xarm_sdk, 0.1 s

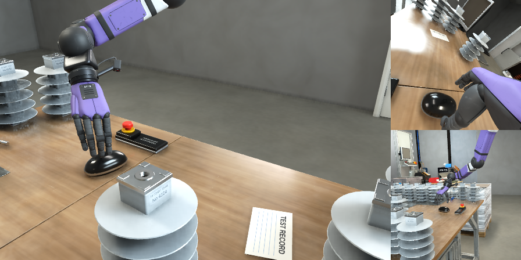R 434 -83 75, 0 -1 -100, 51 86 0, 78, tips 15 1 122, 21 94 122, 4 94 123, -13 94 120, -27 94 102. Base. Camera 883 490 428, -74 -52 -42, -57 82 -1
arm.set_servo_cartesian([433.7, -82.6, 75.0, -179.8, 0.4, 149.0])
arm.set_gripper_position(714)
arm.move_thumb(15.2, 0.9, 121.6)
arm.move_index(20.7, 94.0, 121.8)
arm.move_middle(3.9, 94.2, 123.3)
arm.move_ring(-12.8, 94.4, 119.8)
arm.move_little(-27.5, 93.9, 102.3)
base.move(0.0, 0.0, 0.0)

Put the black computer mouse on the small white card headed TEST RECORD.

arm.set_servo_cartesian([424.6, -85.2, 50.0, -179.8, 0.4, 151.0])
arm.set_gripper_position(850)
arm.move_thumb(15.2, -7.1, 121.6)
arm.move_index(20.7, 101.0, 119.8)
arm.move_middle(3.9, 102.2, 122.3)
arm.move_ring(-12.8, 102.4, 119.8)
arm.move_little(-28.4, 99.9, 99.3)
base.move(-0.1, 0.0, 0.0)
